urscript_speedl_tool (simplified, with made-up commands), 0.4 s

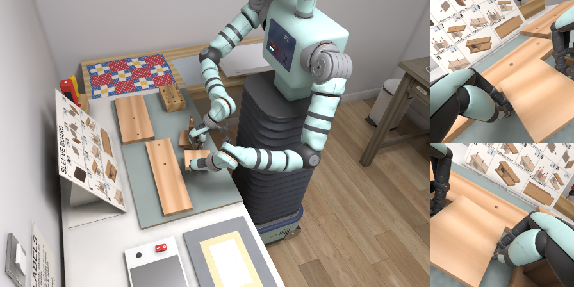R -26 945 917, 1 97 -23, -100 0 -5, 0, tips 11 35 104, 14 42 105, 5 38 52. L -17 943 814, -2 92 40, 100 0 7, 0, tips 7 -37 104, 15 -38 104, 5 -37 59. Base. Camera 1867, 3 70 71, 100 -5 0

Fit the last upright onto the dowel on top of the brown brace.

right: speedl(in_tool([0.000, 0.000, 0.000, 0.00, 0.00, 0.00]), a=5)
right: rq_move(254)
right: set_thumb([0.000, 0.000, 0.000])
right: set_index([0.000, 0.000, 0.000])
right: set_middle([0.000, 0.000, 0.000])
left: speedl(in_tool([0.000, 0.000, 0.000, 0.00, 0.00, 0.00]), a=5)
left: rq_move(255)
left: set_thumb([0.000, -0.003, 0.000])
left: set_index([0.002, 0.001, -0.002])
left: set_middle([0.000, 0.000, -0.009])
set_base([0.000, 0.000, 0.000])
